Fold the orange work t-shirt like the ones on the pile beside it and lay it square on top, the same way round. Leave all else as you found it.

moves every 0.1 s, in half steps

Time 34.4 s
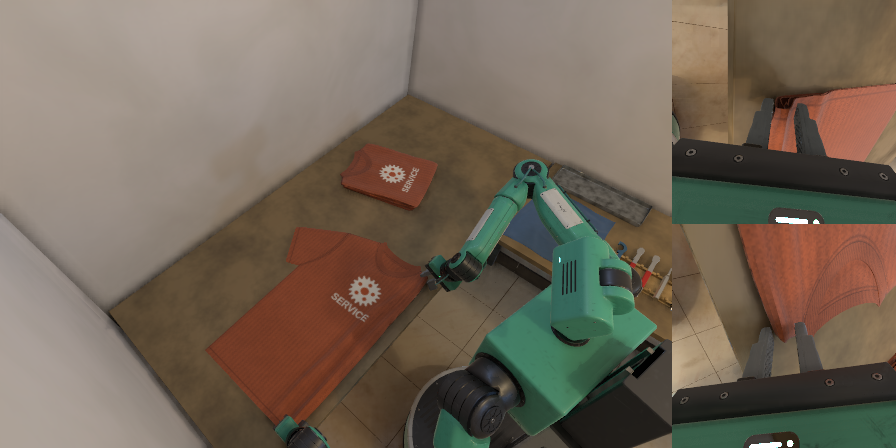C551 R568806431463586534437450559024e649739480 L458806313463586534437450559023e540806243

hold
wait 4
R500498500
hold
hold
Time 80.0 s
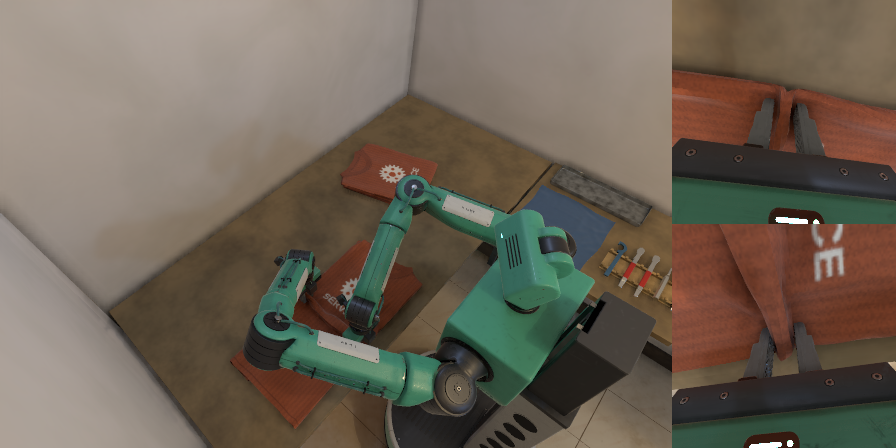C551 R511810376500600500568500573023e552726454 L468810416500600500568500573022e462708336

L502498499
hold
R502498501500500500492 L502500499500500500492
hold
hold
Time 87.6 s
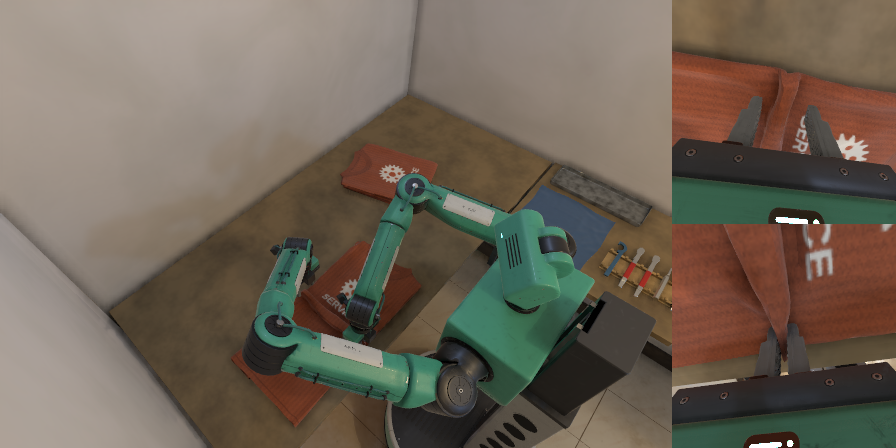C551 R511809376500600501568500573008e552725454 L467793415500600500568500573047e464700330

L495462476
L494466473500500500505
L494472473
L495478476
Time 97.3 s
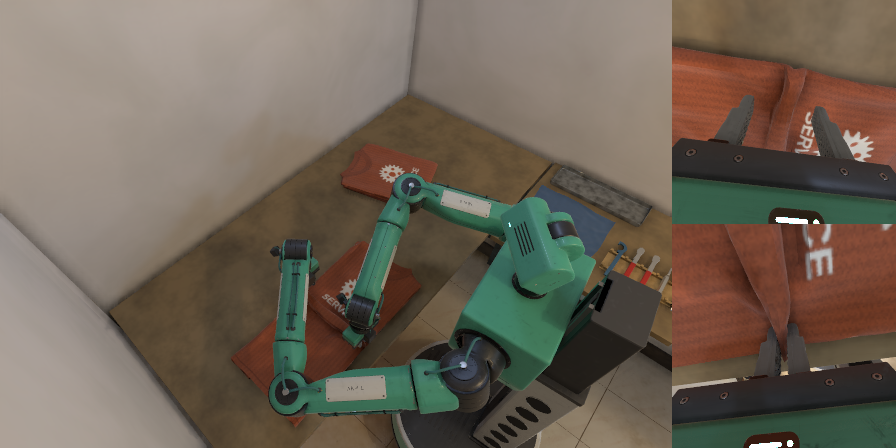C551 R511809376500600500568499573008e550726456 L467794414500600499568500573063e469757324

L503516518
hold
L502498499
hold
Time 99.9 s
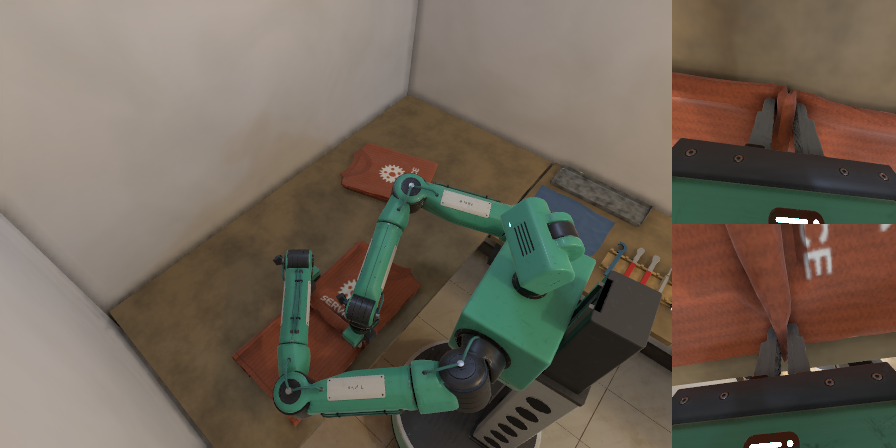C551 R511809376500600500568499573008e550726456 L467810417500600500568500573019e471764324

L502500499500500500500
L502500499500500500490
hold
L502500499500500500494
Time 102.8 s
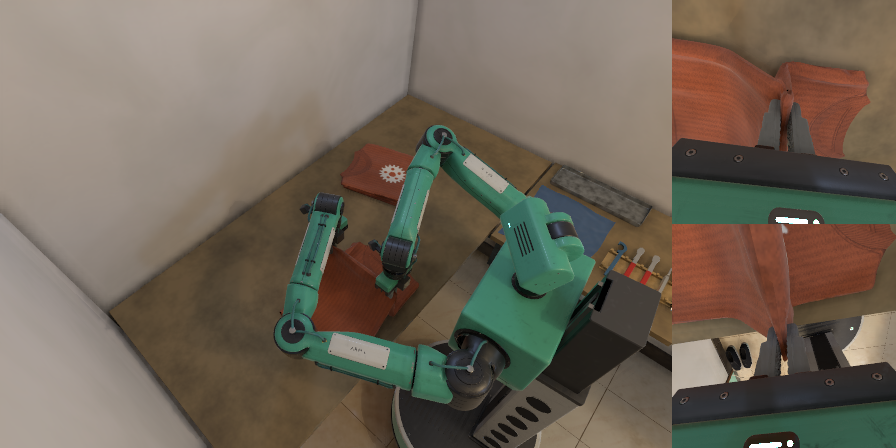C551 R535775401500600500568500573008e571706484 L491776442500600500568500573008e472740352

R532470530 L532466530e512462534
R522482519 L522478519e509476522
L508490506e503494512
R502498499e501500502
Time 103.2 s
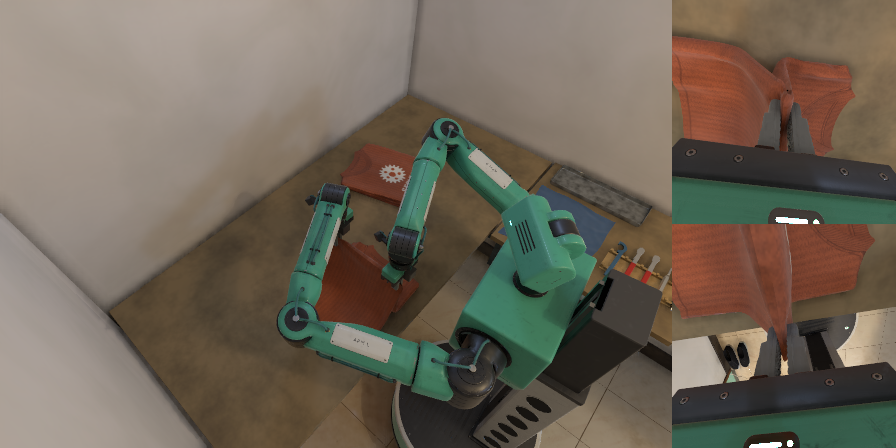C551 R539772405500600500568500573008e575703488 L494772446500600500568500573008e473735357

Le501504504
hold
L502494501
hold
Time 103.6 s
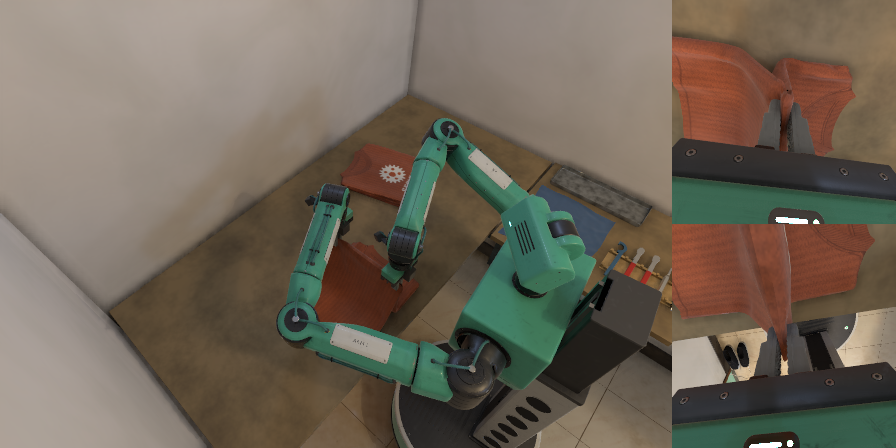C551 R539772405500600500568500573008e576703488 L494773446500600500568500573008e473735357

hold
R499498498
L502500499
hold
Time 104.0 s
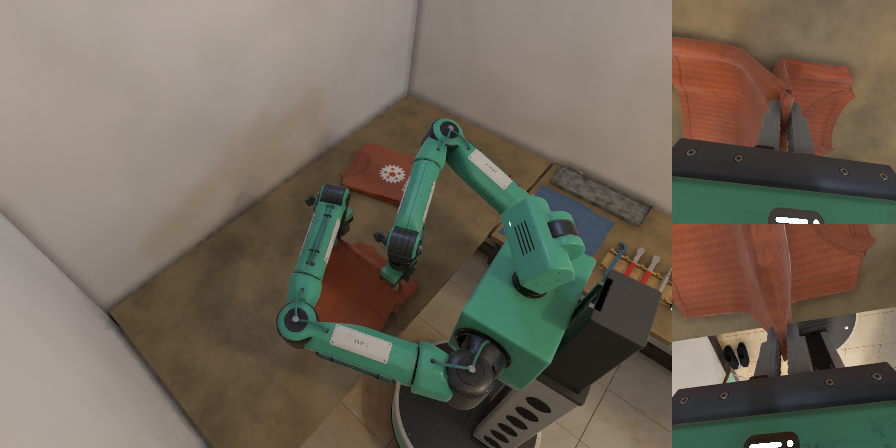C551 R538772404500600500568499573008e575703488 L494773446500600500568500573008e473736357

hold
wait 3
R517486514 L515484514
R531472528 L529470529
R537464535 L539462534
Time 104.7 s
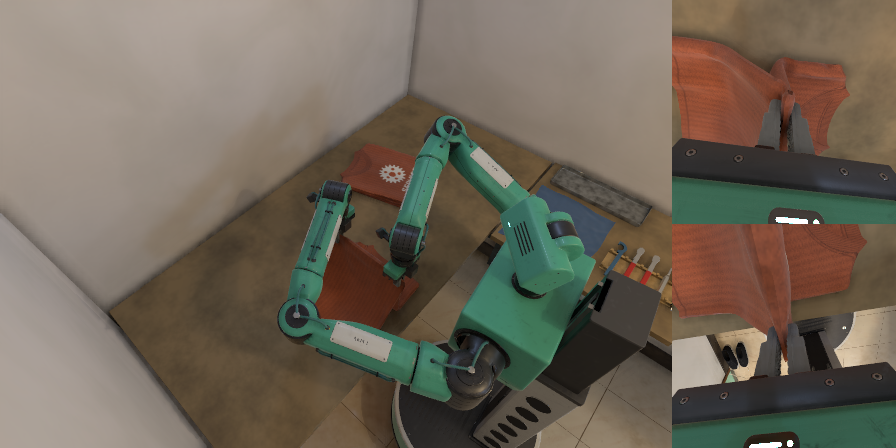C551 R541769407500600500568499573008e579702491 L496770449500600500568500573008e475734361

R537466533 L539464534e519464536
R532466532 L535466534e520452534
R532466532 L532466532e523460535
R534468532 L534468532e523476537
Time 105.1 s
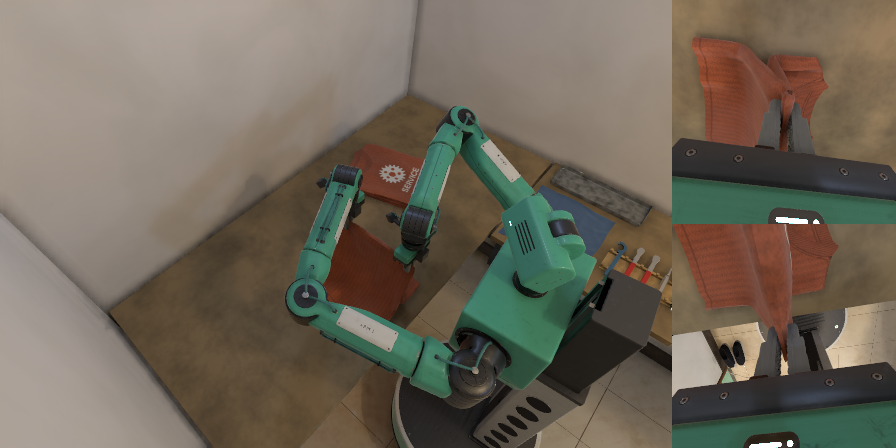C551 R548762415500600500568500573008e589699497 L504763456500600500568500573008e479725368

R534470532 L534470532e526480538
R532470530 L532468530
R531470528 L531468528
R529468529 L531468526
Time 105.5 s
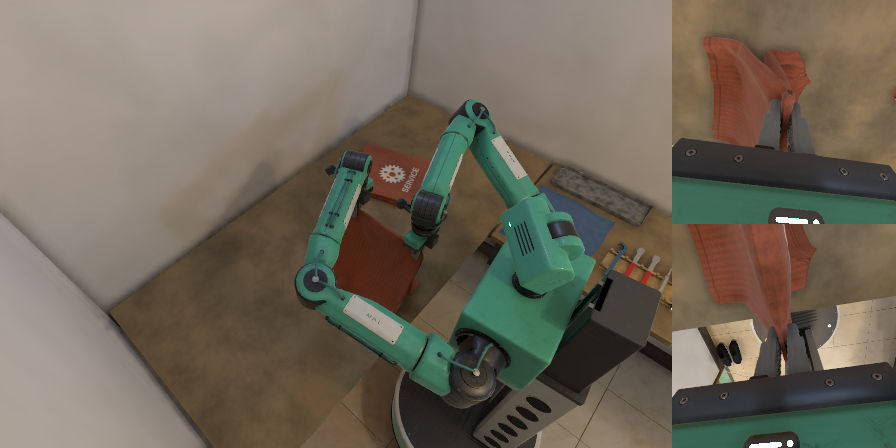C551 R555756422500600500568500573008e599698503 L511756463500600500568500573008e484721376

R529472527 L531472526
R526472526 L529472527
R526472524 L528472525
R525472522 L525472522e528466525
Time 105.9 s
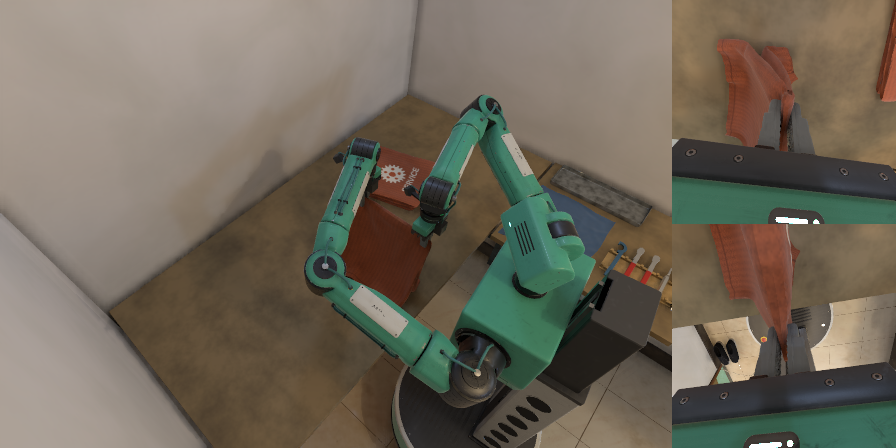C551 R561750428500600500568500573008e608697507 L517751470500600500568500573008e490718383

R523472520 L523472520e528456519
R520472519 L522470519e526468519
R520474517 L520474517e525484522
R517476516 L517476516
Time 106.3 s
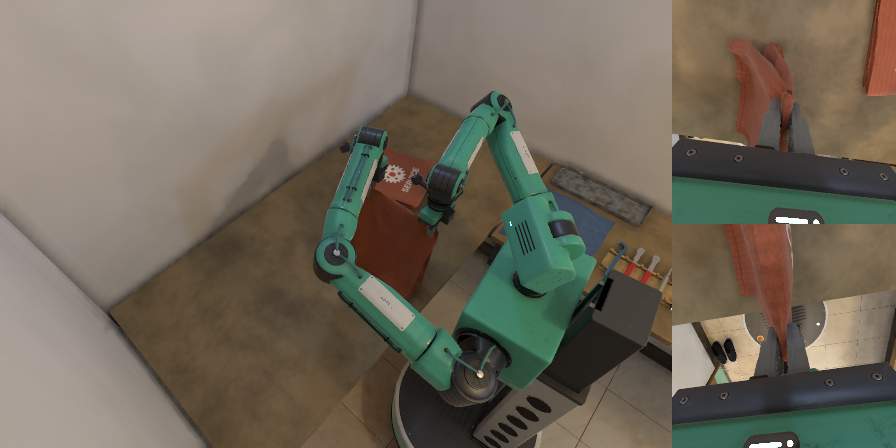C551 R565744433500600500568500573008e616696510 L521745475500600500568500573008e496710387

R517478514 L517476514
R514478513 L518478513
R514482511 L515480510
R509488504 L507486504
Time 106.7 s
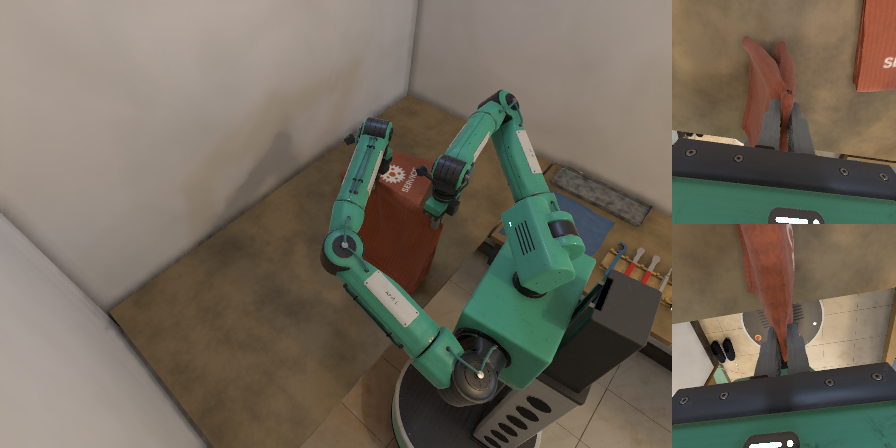C551 R568740437500600500568500573008e621696511 L525741478500600500568500573008e500708391

hold
R499498496 L499498496
hold
hold
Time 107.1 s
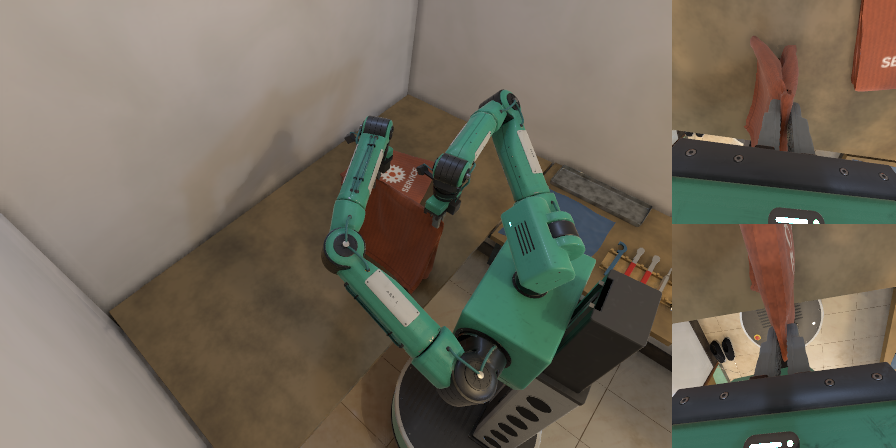C551 R568740437500600500568500573008e621696511 L525740478500600500568500573008e500708391

hold
R501498496
L498496494
hold
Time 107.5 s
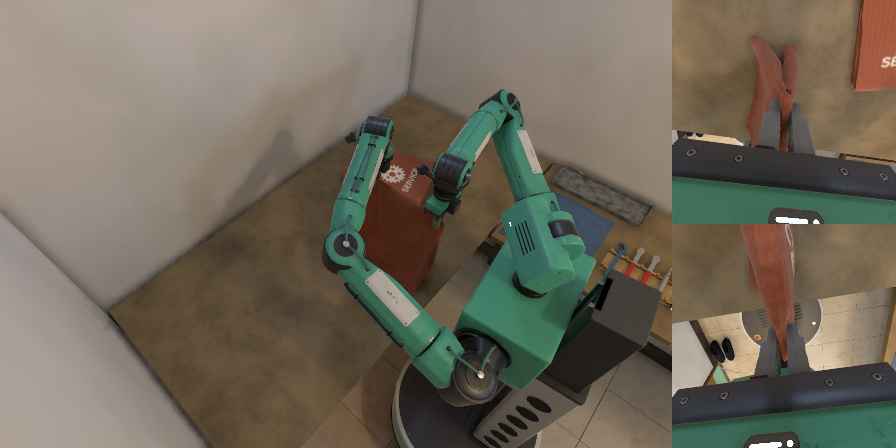C551 R569740437500600500568500573008e621696511 L525740478500600500568500573008e500708391

R499498496
hold
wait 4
R501496498
R501488498e500490500 L501490496e501492502
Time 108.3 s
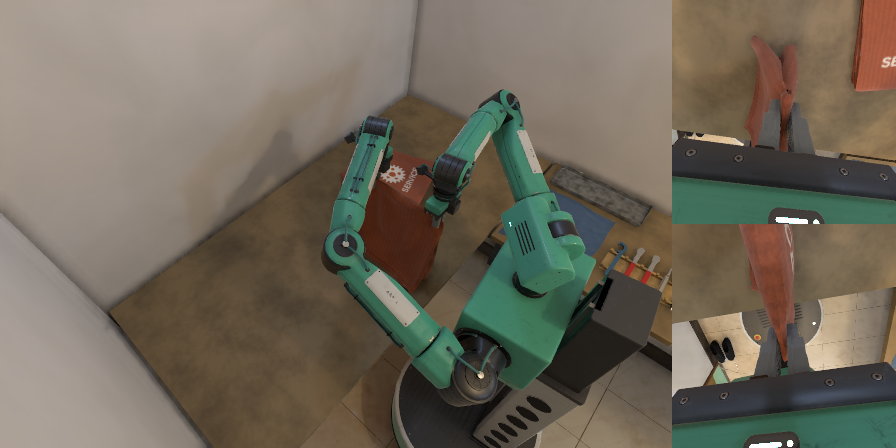C551 R568740437500600500568500573008e621696511 L525740478500600500568500573008e500708391

R501474496e500474500 L501474498e501476502
R501460496e500462500 L501458496e503462503
R501450496e500460500 L501448496e505458503
R501450498e500462500 L501448496e505460503
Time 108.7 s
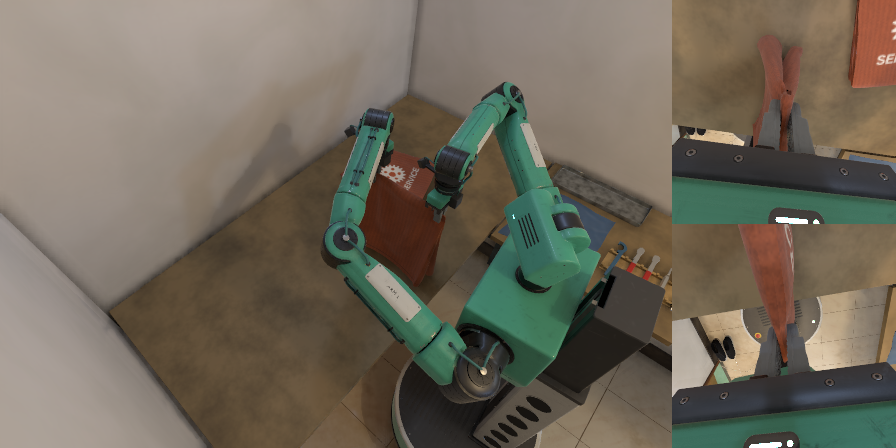C551 R568732437500600500568500573008e622689511 L525732478500600500568500573008e501700391

R501456498e498464501 L501456498e503464503
R499458498e498464501 L499460498e501464504
R499460496e498464501 L499460498e501464502
R501462496e498464501 L501460496e501464502
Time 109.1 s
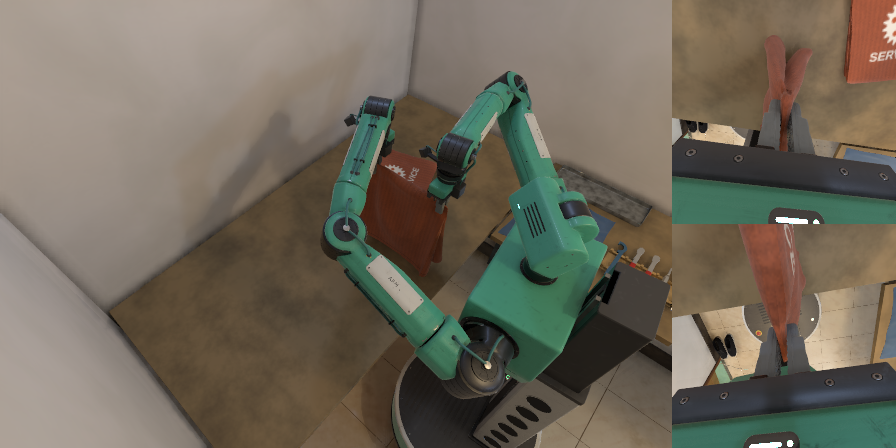C551 R568723437500600500568500573008e622680511 L525723478500600500568500573008e501692391

R501462496e499464502 L501462496e501464502
R501470496e497468505 L501472496e499468502
Re497484503 L501486496
hold
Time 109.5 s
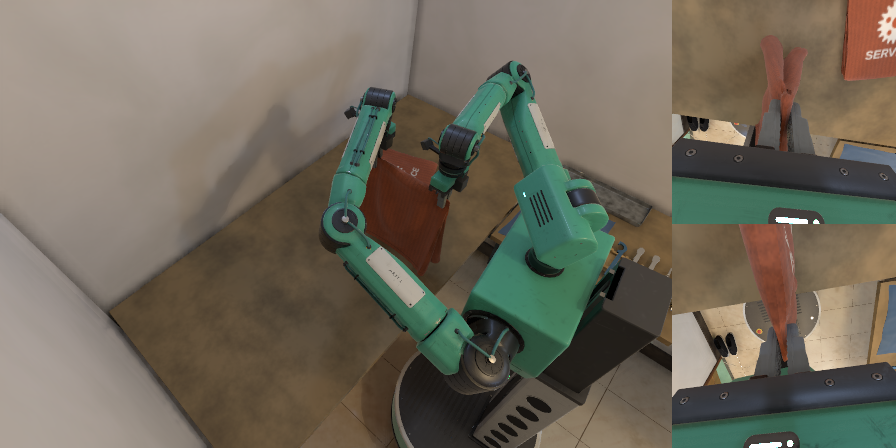C551 R568717437500600500568500573008e621673511 L525718478500600500568500573008e500685391

L499498498
hold
hold
hold
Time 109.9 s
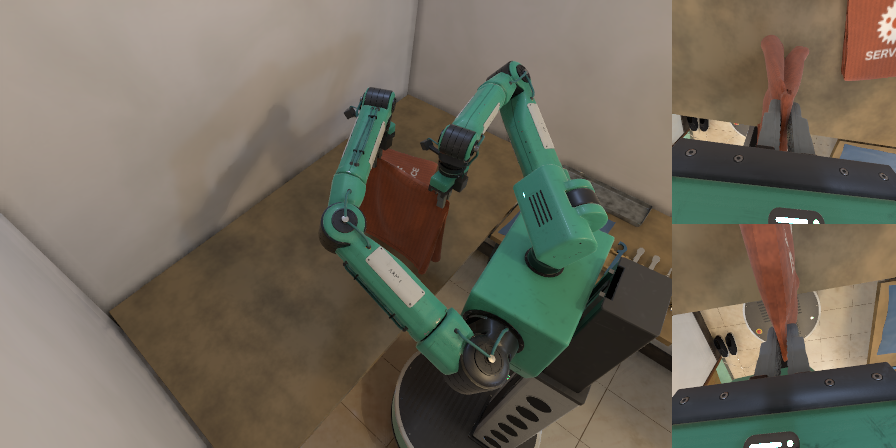C551 R568717437500600500568500573008e621673511 L525718478500600500568500573008e500685391

hold
B502498497
B508490487
B518477472
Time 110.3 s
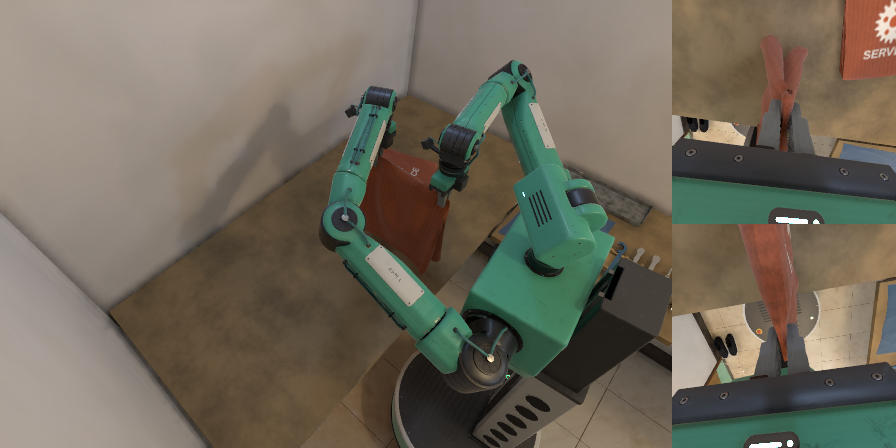C551 R569717438500600501569499572008e624673513 L526717481500600501570500572008e501685395

B526466460
B530461453
R507500508 B530462453
B525468461
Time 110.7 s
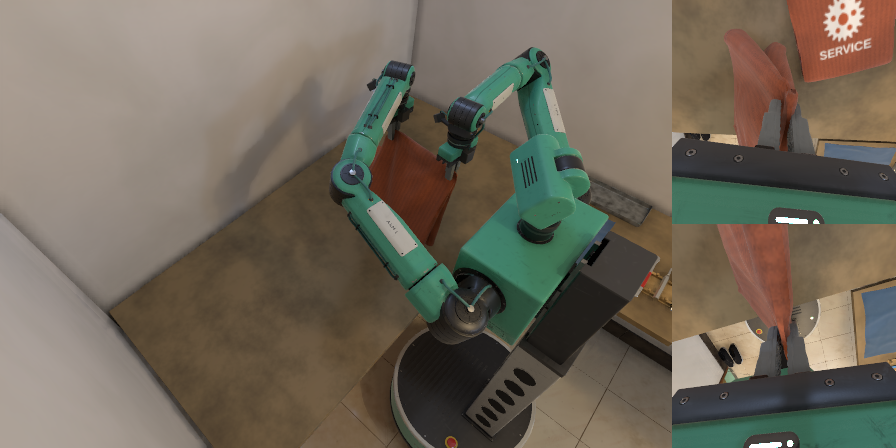C551 R580718467500600500578500563008e644674531 L543719514500600499578500562008e506685430

B516479474
hold
hold
hold
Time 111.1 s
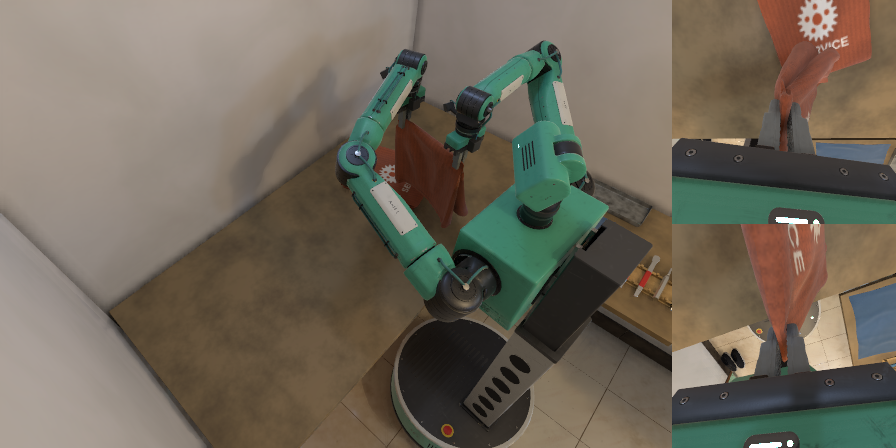C551 R585717473500600500581500559008e650673536 L550717522500600500581500559008e508685441

hold
hold
hold
hold
